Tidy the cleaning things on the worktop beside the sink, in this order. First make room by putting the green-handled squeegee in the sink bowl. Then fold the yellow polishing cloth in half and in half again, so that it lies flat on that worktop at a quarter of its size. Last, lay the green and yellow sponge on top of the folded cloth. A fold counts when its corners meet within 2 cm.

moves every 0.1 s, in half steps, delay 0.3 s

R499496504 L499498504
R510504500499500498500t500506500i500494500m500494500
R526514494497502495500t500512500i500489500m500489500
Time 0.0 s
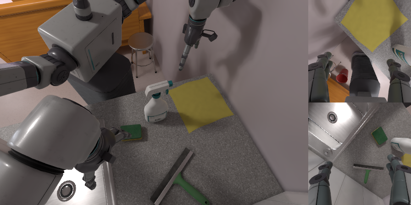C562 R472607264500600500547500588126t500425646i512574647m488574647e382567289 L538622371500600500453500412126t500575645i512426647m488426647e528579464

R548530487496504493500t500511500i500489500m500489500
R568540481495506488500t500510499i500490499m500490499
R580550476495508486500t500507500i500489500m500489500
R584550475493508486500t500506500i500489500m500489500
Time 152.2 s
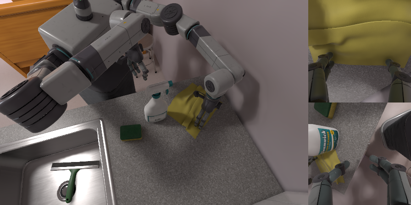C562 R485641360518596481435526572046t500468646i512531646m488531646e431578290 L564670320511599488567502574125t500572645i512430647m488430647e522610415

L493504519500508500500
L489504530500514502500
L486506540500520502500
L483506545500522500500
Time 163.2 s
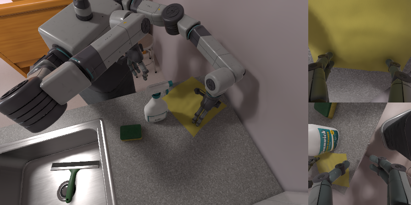C562 R485641360518597481435526572046t500468646i512531646m488531646e431578290 L564670323508599490574501568125t500572646i512429647m488430647e523611416

hold
L497496503500500500500
L497488505
L495482505498500500500
L492470506t500500499
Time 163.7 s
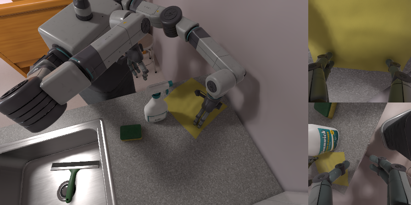C562 R485642360518597481435526572046t500468646i512531646m488531646e431578289 L564670321509599490572501570125t500571646i512429646m488430647e521612414

L492466508t500502499i500499500
L494476509
hold
hold
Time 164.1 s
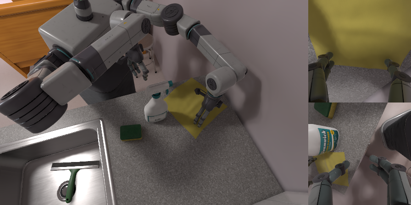C562 R485641360518597481435526572046t500468646i512531646m488531646e431578289 L564665322509599489572501570123t500570646i512430647m488430647e522609416

Li500501500
Rt500499500i500501501m500501501 L497496503500502500500t500497500i500503500m500502500
L498494510500510500500t500491500i500508500m500508500
Ri500501500m500501500 L497492514502518500500t500488500i500512500m500511500
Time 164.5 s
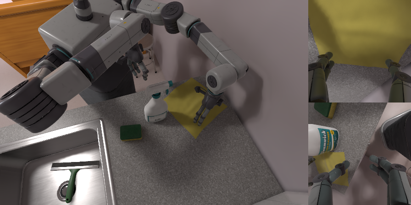C562 R485642360518597481435526572046t500468646i512531646m488531646e431578289 L563665322509599489572501570125t500571645i512429647m488430647e523609416

L499492520502528500500t500490500i500511500m500511500
L498492524502534500500t500493500i500511500m500511500
L498490526502538499500t500495500i500511500m500511500
L496488526504540499500t500495500i500511500m500511500
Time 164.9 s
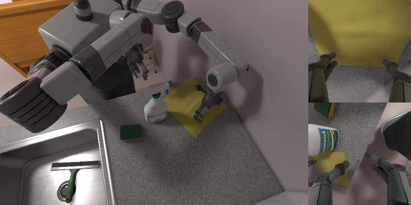C562 R485641360518597481435526572048t500467646i512532647m488532647e431578290 L563664324507599489580501560103t500560646i512441647m488441647e524608418

L496488526504540501500t500494500i500511500m500511500
L498490526504540501500t500493500i500511500m500511500
L498490526504542501500t500492500i500512500m500511500
L496490526504542499500t500491500i500512500m500512500
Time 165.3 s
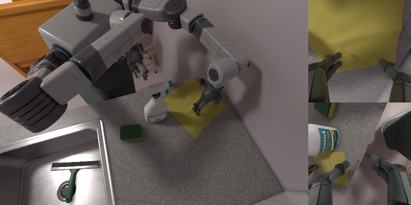C562 R485641360518597481435526572048t500467646i512532646m488532646e431578289 L563662329505599490593499536084t500554646i512453647m488453647e527607423

L496488526504540499500t500491500i500505500m500505500
R501496502 L496488524504540501500t500491500i500505500m500505500
R521496507 L496488524504540501500t500491500
R547498511 L496490524504540501500t500498499i500504499m500504499
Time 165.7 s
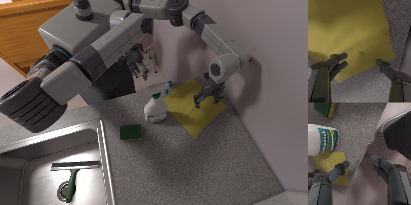C562 R485642360518597481435526572048t500467646i512532646m488532646e431578289 L563661333503600492599498511064t500545646i512465647m488465647e528606426

R577498514 L498490526504540499500t500490498i500510498m500510498
R598498513501500502500 L500490527504540499500t500496500i500501500m500501500
R606496503505500505500 L496488526504540501500t500492499i500504499m500504499
R606494486509498506500 L496488524504540501500t500500501i500495501m500496501
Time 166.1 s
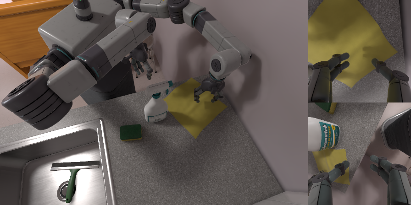C562 R494641362518597481435526572048t500467646i512532646m488532646e437579293 L562659338500600495598499479049t500536645i512470646m488470646e530605430

R605492465512498509500e537530511 L494488523504540501500
R599490447516498512500e530532505 L494490523504540499500
R591492435517498514500 L496490524504538499500m500498500
R583498427517498514500 L496490524504536499500t500501500
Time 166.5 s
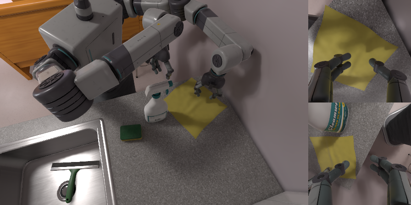C562 R516641360512598486434518573048t500467646i512532646m488532646e447583298 L562657343499600498587500452045t500532645i512470646m488470647e531604433

R568518420514498511500 L496492518502530500500
R551534416510498509500 L497492514502522500500
R529552412
R511558418 L497496503500504500500
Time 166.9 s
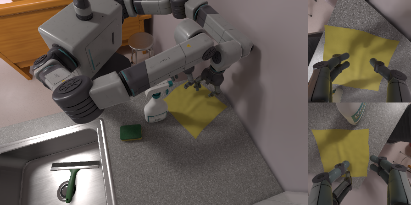C562 R534641345501600498432502573048t500467646i512532646m488532646e452591298 L562656347499600500572501431048t500533646i512468647m488468647e532603437

R501552434
R500536455
R499516479
R499504494
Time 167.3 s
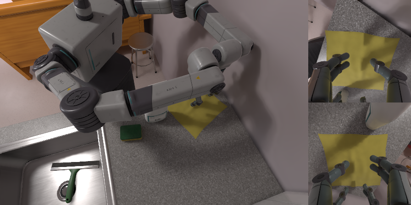C562 R538652330498600501431498573048t500467646i512532646m488532646e452597295 L562655348499600501569501427048t500533646i512468647m488468647e533603437

hold
hold
hold
hold
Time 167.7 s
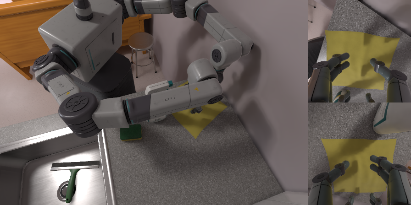C562 R538655326499600501431499573048t500467646i512532646m488532646e450599292 L562655348499600501569501427048t500533646i512468647m488468647e533603437

hold
L496496499
hold
L498498501
L499498504
hold
R500508502500502500500 L500508500500502500500
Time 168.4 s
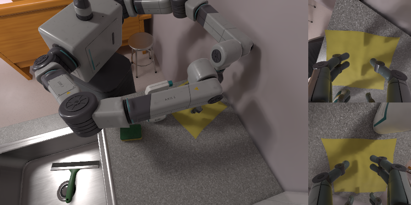C562 R538655326499600501431499573048t500467646i512532646m488532646e450599292 L561655348499600501569501427048t500533646i512468647m488468647e532603437

R502528500500504500500 L505526497500504500500
R504548501500506500500 L507546496502504500500
R504558499 L509556496500504498500
R504552501500504498500 L505552497500504498500
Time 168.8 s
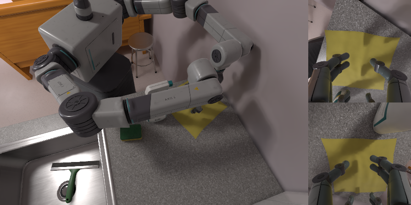C562 R539657326499600501432499573048t500467646i512532646m488532646e451600292 L562657347499600501568501427048t500533646i512468647m488468647e533604436

R500538502 L500540502
R498522501 L497522503
L497508503
hold
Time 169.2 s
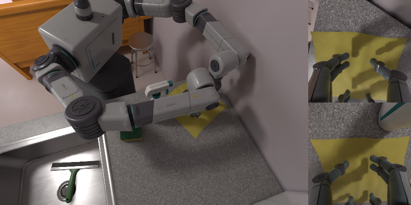C562 R540668326499600501434499575048t500467646i512532646m488532646e452605292 L564668346499600502566502425048t500533646i512468647m488468647e533609435

hold
hold
R498502501 L498502501
R498504501 L498504501
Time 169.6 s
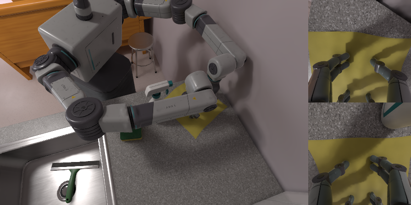C562 R540670326500600501434500575048t500467646i512532646m488532646e452606291 L564670346500600501566501425048t500533645i512468647m488468647e533609435

hold
hold
L498506501
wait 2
R500506500501500502500t500505500i500495500m500495500 Lt500495500i500505500m500505500
R500506498 L500504500
R500506498501498504500t500505500 L500504498501502502500i500505500
R500506498t500505500i500496500m500496500 L500506498t500495500i500505500m500505500
R501506496t500505500i500496500m500496500 L500506498i500505500m500505500
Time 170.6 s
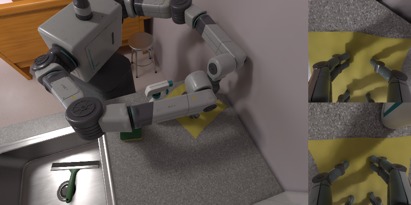C562 R540670325500600501435499576045t500468645i512530646m488530646e452606292 L564670346500600501566501425045t500532645i512469647m488470647e533610435

R501506496i500496500m500496500 L501506496t500496500i500505500m500505500
R501506496t500504500i500496500m500496500 L503506497t500496500i500505500m500505500
R501506496t500504500i500496500m500496500 L503504497t500496501i500505500m500505500
R503506497t500504500i500496500m500496500 L503504497t500497501i500505500m500505500
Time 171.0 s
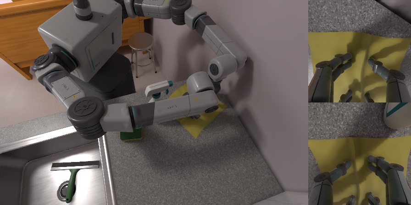C562 R541670324499600501434499575035t500473645i512525646m488525646e453606292 L564670345499600501566501424035t500527645i512475647m488475646e533610433

R503504497i500496500m500496500 L502506499t500497501i500505500m500505500
R501504496t500503501i500496501m500496501 L502506499t500496500i500505500m500505500
R501506496t500503501i500496500m500496500 L502506499t500496501i500505500m500505500
R503506495t500503501i500495500m500496500 L503506497i500505500m500505500
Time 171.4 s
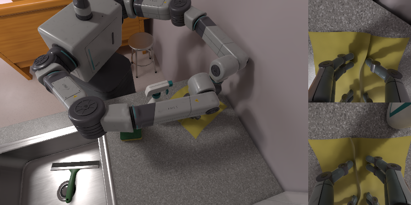C562 R542670324499600501434499575026t500477645i512521646m488521646e453606293 L565670344499600501565502424024t500521645i512480646m488481646e532610432

R503506495t500504501i500495500m500495500 L503506497t500497501i500505500m500505500
R503506497t500503501i500495500m500495500 L502506499t500496500i500505500m500505500
R501506496t500503501i500495500m500495500 L502506499t500496500i500505500m500505500
R501506496t500504500i500495500m500495500 L500506498i500505500m500505500
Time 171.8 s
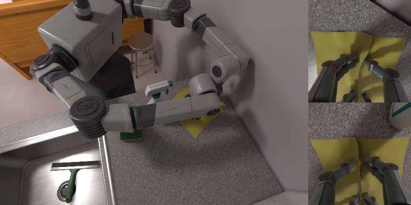C562 R542670323499600501434498575019t500481645i512517646m488517646e454607293 L566670343499600501565502424015t500517645i512485646m488485646e531611430

Rt500504500i500495500m500495500 L500506500t500496501i500505500m500505500
Rt500504500i500495500m500494500 Li500505500m500505500
Rt500504501i500495500m500495500 Lt500496501i500505500m500505500
Rt500504501i500495500m500495500 Lt500501500i500505500m500506500
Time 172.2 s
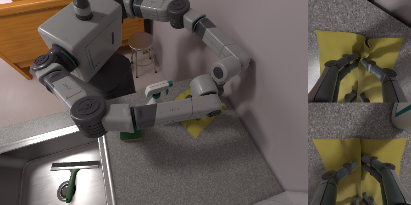C562 R543670322499600501434498575009t500486645i512512647m488513647e454607293 L567670342499600501565502424006t500512645i512489647m488490647e530611428

Rt500502500i500495500m500494500 Lt500501500i500506500m500506500
Rt500499499i500494499m500494499 L499506504i500507499m500506499
Rt500499499i500493499m500493499 Lt500495498i500503498m500503498
R498506500t500504499i500497499m500497499 L500506502t500489496i500506496m500506496
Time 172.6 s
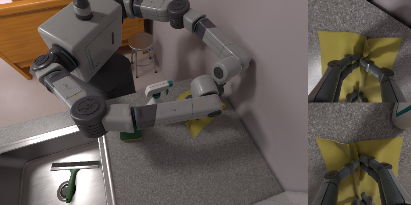C562 R543669322499600501434498575001t500490646i512508647m488509647e454607293 L567670342499600501565502424000t500510646i512493647m488494647e530611428

Rt500510497i500495497m500494497 Lt500485494i500509495m500510495
Rt500515494i500492495m500491495 Lt500484494i500511495m500511495
Rt500515494i500490495m500490495 Lt500485494
hold
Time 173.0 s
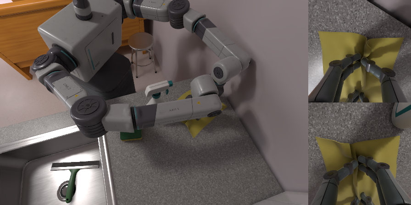C562 R543669322498600501434498575000t500488646i512504647m488505647e454607293 L567670342499600501565502424000t500511646i512495647m488496647e530611428

Rt500514494
hold
R498500501498500500500 L499500504498500500500
R497490503495500497500 L499488506495498497500
R501468504488500491500 L500468508490498491500
R504442507481500483500 L504444509483498484500
